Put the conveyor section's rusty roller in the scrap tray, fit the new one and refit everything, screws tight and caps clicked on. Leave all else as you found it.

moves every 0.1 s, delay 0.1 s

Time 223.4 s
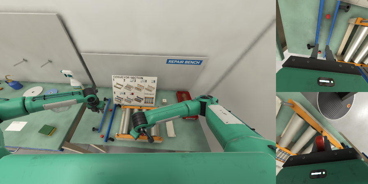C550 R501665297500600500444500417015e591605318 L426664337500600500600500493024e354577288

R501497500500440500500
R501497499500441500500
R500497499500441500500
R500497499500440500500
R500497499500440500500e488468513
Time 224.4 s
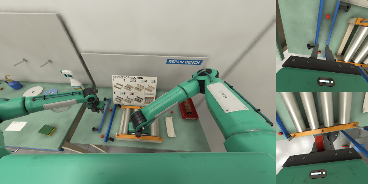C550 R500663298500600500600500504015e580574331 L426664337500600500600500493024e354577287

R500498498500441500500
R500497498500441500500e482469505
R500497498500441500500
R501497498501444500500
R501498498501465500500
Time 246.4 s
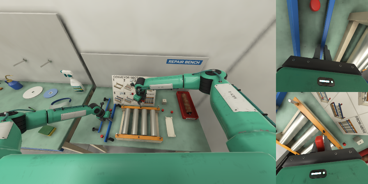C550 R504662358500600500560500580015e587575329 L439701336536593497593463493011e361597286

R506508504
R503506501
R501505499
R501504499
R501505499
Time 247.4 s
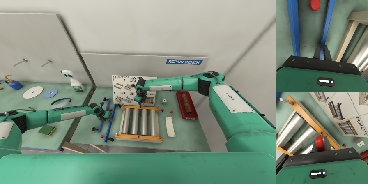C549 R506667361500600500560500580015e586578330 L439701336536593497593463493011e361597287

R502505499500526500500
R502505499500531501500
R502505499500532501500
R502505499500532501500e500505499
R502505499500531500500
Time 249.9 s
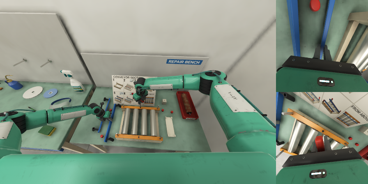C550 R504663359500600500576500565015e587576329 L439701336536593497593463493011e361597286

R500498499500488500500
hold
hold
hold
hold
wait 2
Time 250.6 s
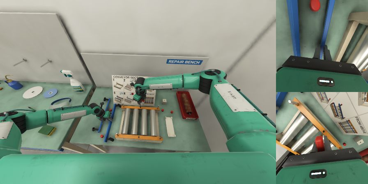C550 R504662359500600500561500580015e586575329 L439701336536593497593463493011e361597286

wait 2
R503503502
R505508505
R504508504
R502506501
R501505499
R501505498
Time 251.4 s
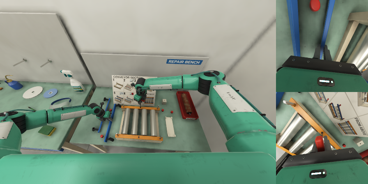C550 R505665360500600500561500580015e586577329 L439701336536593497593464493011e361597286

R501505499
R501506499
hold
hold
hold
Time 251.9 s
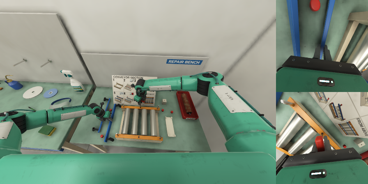C550 R505668361500600500561500580015e585579329 L439701336536593497593463493011e361597287

R502503499500513500500
R502503499500526500500
R503503499500531500500
R503501499500531500500
R503501499500531500500
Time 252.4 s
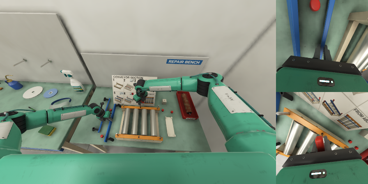C550 R505668361500600500581500558015e586580329 L439701336536593497593463493011e361597286

R503501499500531500500
R503501499500532500500
R503501499500532500500
R503501499499532500500
R503501499500529500500
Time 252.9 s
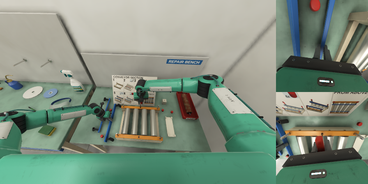C550 R506668361500600501600500505015e587582328 L439701336536593497593463493011e361597287

R502501498500518500500
R502501499500507500500
R501501499
hold
R501501498500504500500
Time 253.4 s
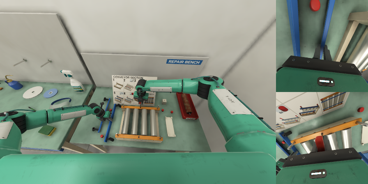C550 R506668361500600500597500477015e588583327 L439701336536593497593463493011e361597287

R502500498500523500500
R503500498500544500500e501505498
R503500497500555500500
R502500497500557500500
R502500497500557501500
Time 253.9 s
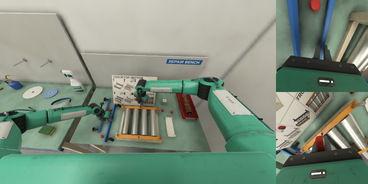C550 R506668361500600500572500430015e588585327 L439701336536593497593463493011e361597286

R501500497500557501500
R500500497500557501500
R500500497500557501500
R499500498500556501500
R499500498500557501500
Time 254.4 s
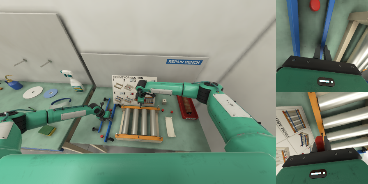C550 R507669360500600500476500403015e590591324 L439701336536593497593464493011e361597287

R499500499500557501500
R499500499501557500500
R499500500501557500500
R499500500501557500500e497511496
R500500501500557501500
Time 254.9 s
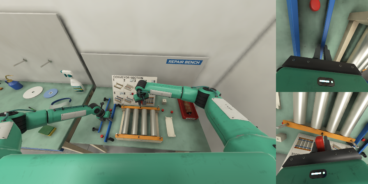C550 R506669359501600500404500473015e589598322 L439701336536593497593463493011e361597287

R500500501500556500500
R501500501501557500500
R501500501501557500500
R501500501500558500500
R502500501500556500500
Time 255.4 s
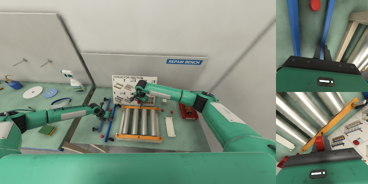C550 R505669359500600500429500570015e589605318 L439701336537593497593463493011e361597287

R502500500501556500500
R502499500501553500500
R502495500
R501491499500498500500
R501491499500469500500
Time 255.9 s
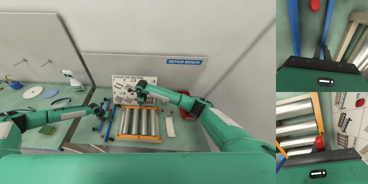C550 R506668360500600500508500600015e587612314 L439701336536593497593463493011e361597286

R500494498500450499500
R500497498500442500500
R500498498500440500500
R501499498500441500500
R501498498500441500500
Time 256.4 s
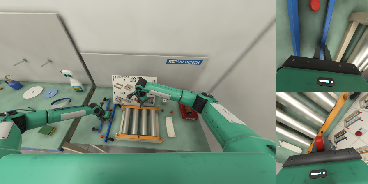C550 R505666359500600500431500572015e588604318 L439701336536593497593463493011e361597286

R500498499500441501500
R501498499501440501500
R501499498501440500500
R501499498500441500500
R500499498500440500500
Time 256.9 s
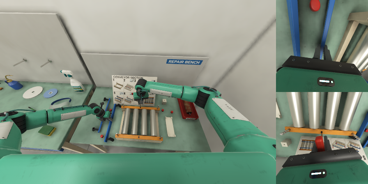C550 R505666359500600501404500472015e589596322 L439701336536593497593463493011e361597286

R500498499500440500500
R500498499500440500500
R500498499500441500500
R500498499500440500500
R500499499500440500500
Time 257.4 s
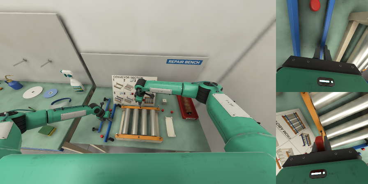C550 R505665359500600500482500402015e589590325 L439701336536593497593463493011e361597286

R500499499500440500500
R500499499500440500500
R500498499500441500500
R500498499500441500500
R499499498500440500500
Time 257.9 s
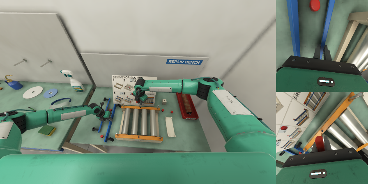C550 R504665359500600500579500439015e587584327 L439701336536593497593463493011e361597286

R499499498500440500500
R500498498500441500500
R500498499500444500500
R500499499500464500500
hold
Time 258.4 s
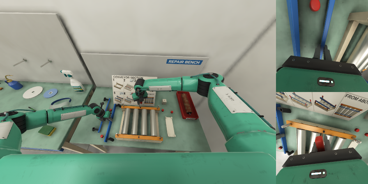C550 R503665359500600500591500541015e586579329 L439701336536593497593463493011e361597286

R501499498500498500500
hold
R502499499
hold
hold
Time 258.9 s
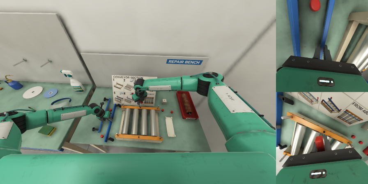C550 R503665359500600500585500552015e586579329 L439701336536593497593463493011e361597286

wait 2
R505499501
R509500502
R508502502
R504503500
R501503499
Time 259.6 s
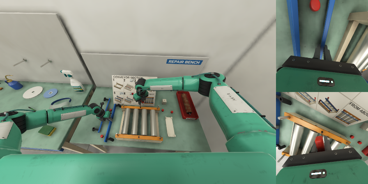C550 R506666360500600500585500552015e587579328 L439701336536593497593464493011e361597286

R500503498
R501505498
R501506499
R501504499
hold
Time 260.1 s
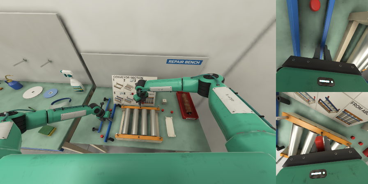C550 R506668360500600500585500552015e587581328 L439701336537593497593463493011e361597286

hold
R501500499500523500500
R501500499500546500500e499504499
R502500499500556501500
R502500499500556501500
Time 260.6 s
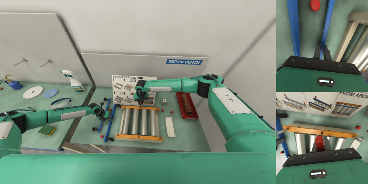C550 R506669360501600500599499512015e587582328 L439701336536593497593463493011e361597286

R502500499500555500500
R501500499500556500500
R501500499500556500500
R501500499500557500500
R502500499500556501500
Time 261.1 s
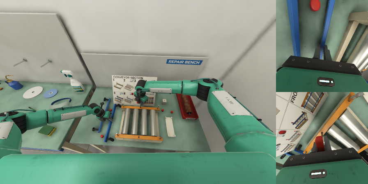C550 R506669360501600500562500421015e588586327 L439701336536593497593463493011e361597287

R502500499501556501500
R501500499501556500500
R501500499500557500500
R501500499500557500500
R501500499500555501500
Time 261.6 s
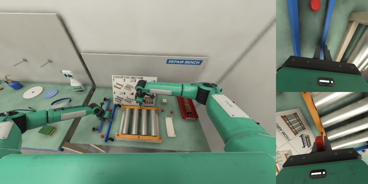C550 R506669360500600500463500407015e589592324 L439701336536593497593463493011e361597287

R501500499500555501500
R501500499500557500500
R501500499500557500500
R501500499500556500500
R501500499500556500500
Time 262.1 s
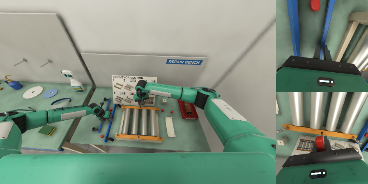C550 R506669360500600500401500484015e589599321 L439701336536593497593463493011e361597287

R501499500500556500500
R501499500500556500500
R501499500501557500500
R501499500501556500500e497512494
R501499500500556500500
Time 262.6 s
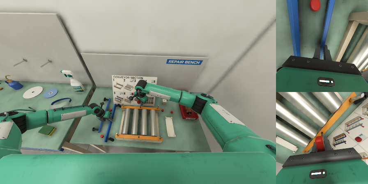C550 R506669360500600500436500577015e588606317 L439701336536593497593463493011e361597286

R501499500500556501500
R501499500501551500500
R501495499
R501491499500499500500
R500491499500469501500
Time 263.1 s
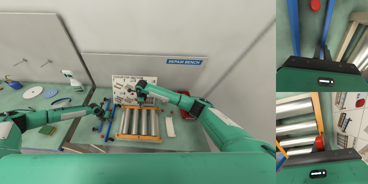C550 R506668360500600500505500600015e586612314 L439701336536593497593463493011e361597287

R500495498500450500500
R500497498500442500500
R500498498500441500500
R501499498500440500500
R501499498500440500500
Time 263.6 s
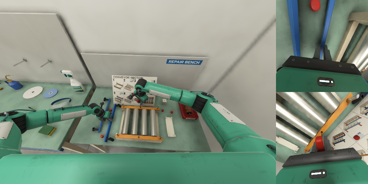C550 R505666360500600500422500563015e588605318 L439701336536593497593463493011e361597286

R501499498501440501500
R501499498501441501500
R501498498500440500500
R500498499500440500500
R500499499500440500500
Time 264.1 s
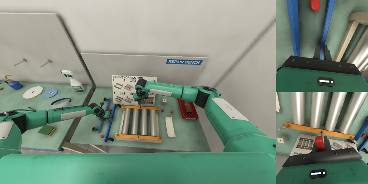C550 R505666359500600500409500459015e589597322 L439701336536593497593464493011e361597286

R500499499501440500500
R501498498500440500500
R501498499500440500500
R500498499500440500500
R500499499500441500500
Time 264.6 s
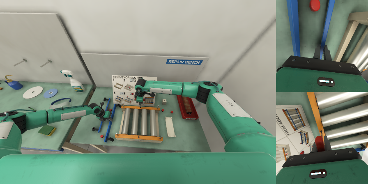C550 R505666359500600500495500400015e589590325 L439701336536593497593463493011e361597286

R500499499500440500500
R500498499500440500500
R500498499500440500500
R500498499500440500500
R499499498500440500500
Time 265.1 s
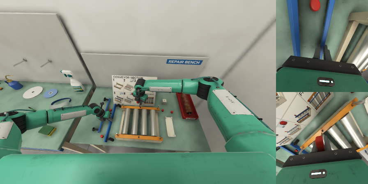C550 R504665359500600500587500450015e588584327 L439701336536593497593463493011e361597286

R499499498500440500500
R500499498500440500500
R500499499500445500500
R500498499500464500500
hold
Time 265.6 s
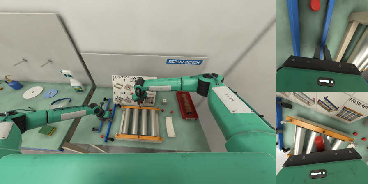C550 R503665359500600500587500549015e586580329 L439701336536593497593463493011e361597286

hold
hold
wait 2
R501499499500499500500
hold
hold
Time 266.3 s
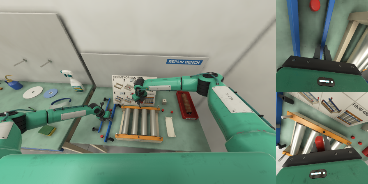C550 R503665359500600500584500554015e586579329 L439701336536593497593463493011e361597286

R506500500501500501500
R510500501
R509502500
R503503499500499500500
R501504499
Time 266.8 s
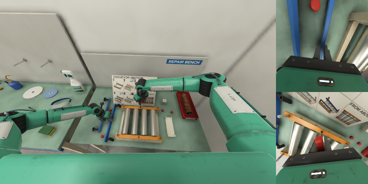C550 R506666360500600500584500554015e588579328 L439701336536593497593464493011e361597286

R500503499
R501505499
R501506499
R501504499
hold
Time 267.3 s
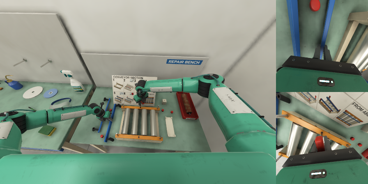C550 R506669360500600500584500555015e587581328 L439701336536593497593463493011e361597286

hold
R501501499500523500500
R501500499500546500500
R501500499500556501500
R501500499500557501500e501507498
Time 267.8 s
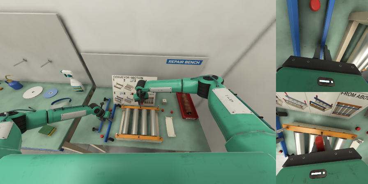C550 R506669360500600500599500516015e587582328 L439701336537593497593463493011e361597287

R501500499500557501500
R501500499500556500500
R501500499500557500500
R502500499500557500500
R502500499500557501500
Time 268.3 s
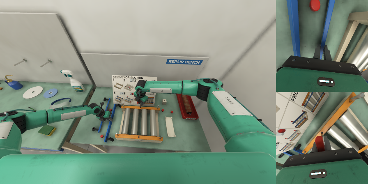C550 R506669360500600500564500423015e588586326 L439701336537593497593463493011e361597286

R502500499500557501500
R502500499500556500500
R502500499500557500500
R502500499500556500500
R501500499500557500500
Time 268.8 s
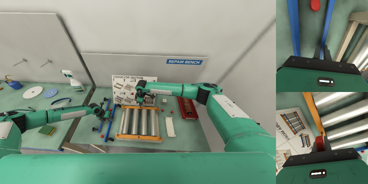C550 R506669360500600500466500406015e589592324 L439701336536593497593463493011e361597286

R501500499500557500500
R501500499500555500500
R501500499500555500500
R501500499500557500500
R501500499500557500500
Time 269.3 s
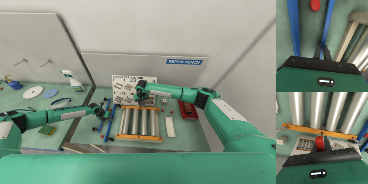C550 R506669360500600500402500482015e589599321 L439701336536593497593463493011e361597286

R501500499500556501500
R500500499500556501500
R500500499500556501500
R500500499499556500500
R500499500499556501500
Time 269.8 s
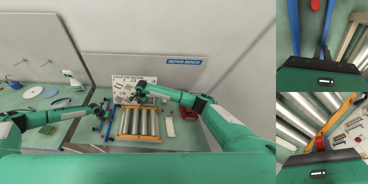C550 R505669360500600501435500576015e588607317 L439701336536593497593464493011e361597287

R500499500500556501500
R500499500500551501500
R500495500
R500491499501499500500e501493504
R500490499501470500500
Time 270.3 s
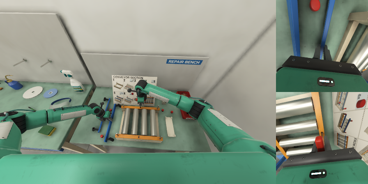C550 R505668360500600500504500600015e586614313 L439701336536593497593464493011e361597286

R500494498500450500500
R501498497500442500500
R501499497500440500500
R501498498500440500500
R500498499500440500500
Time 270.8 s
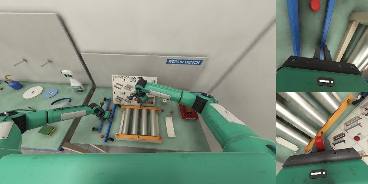C550 R505666359500600500421500562015e588606318 L439701336536593497593463493011e361597286

R501499498501441500500
R501499498501441500500
R501498499500440500500
R501498498500440500500
R501498498500440500500
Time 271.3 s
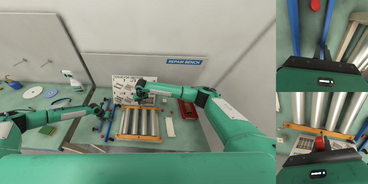C550 R505666359500600500409500458015e589597322 L439701336536593497593463493011e361597286

R501498499500441500500
R500499499500441500500
R500499499500440500500
R500499499500440500500
R500498500500440500500
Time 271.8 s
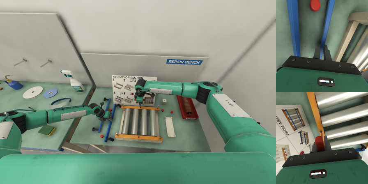C550 R505666359500600500496500400015e589590325 L439701336536593497593463493011e361597286

R500498499500440500500
R500498499500440500500
R500499499500440500500
R500499499500441500500
R500499499500440500500
